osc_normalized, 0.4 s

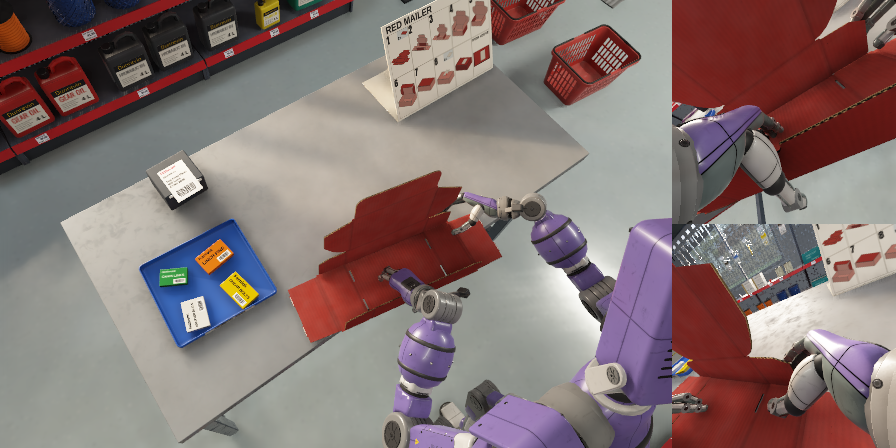R 525 -167 46, 4 85 -52, 99 -9 -7, 52, tips 15 13 124, 21 81 125, 4 80 125, -12 81 122. L 443 57 17, 0 1 -100, -100 4 0, 96, tips 16 8 122, 21 -106 124, 4 -106 125, -13 -107 122. Base. Camera 266 486 1235, 32 -29 -90, -58 -81 6

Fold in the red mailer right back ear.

[-0.003, 0.005, -0.021, -0.012, -0.001, -0.002, -0.09, 0.000, 0.000, 0.000, 0.000, 0.000, 0.000, 0.000, 0.000, 0.000, 0.000, 0.000, 0.000, 0.000, 0.000, 0.000, 0.000, 0.000, 0.000, -1.00, 0.000, 0.000, 0.000, 0.000, 0.000, 0.000, 0.000, 0.000, 0.000, 0.000, 0.000, 0.000, 0.000, 0.000, 0.000]
